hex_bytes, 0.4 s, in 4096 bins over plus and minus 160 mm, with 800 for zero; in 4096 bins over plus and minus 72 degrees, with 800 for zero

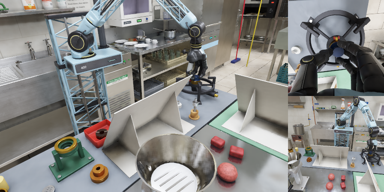R 300 461 1090, 7 100 5, 81 -8 58, 31, tips 0 -21 175, 30 12 174, 0 34 179, -30 12 174. Camera 587, -2 48 88, 100 5 0

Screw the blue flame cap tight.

83281080C7FF7AAC5FE588007FE80980080F80680080080080080E803
